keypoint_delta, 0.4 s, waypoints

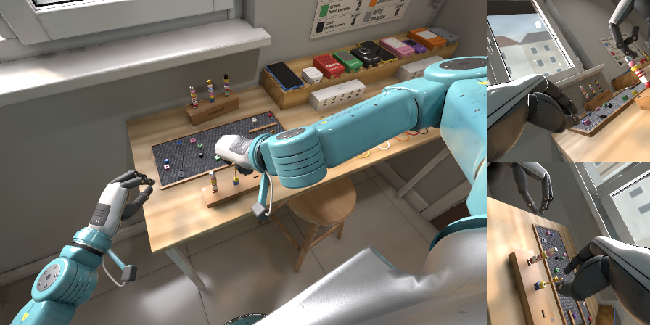R -19 420 306, 1 95 32, -81 -18 56, 9, tips 15 30 124, 15 64 125, 7 43 74. L -223 467 280, 32 59 74, 0 78 -62, 2, tips 15 -38 124, 21 -55 125, 4 -56 125. Base. Camera 522, 0 80 60, 100 0 0

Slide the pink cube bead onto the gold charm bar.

R478486511503502495492503495t500500500i500500500m500500500 L500500500500496503500503497t500500500i500500500m500500500 B500500500
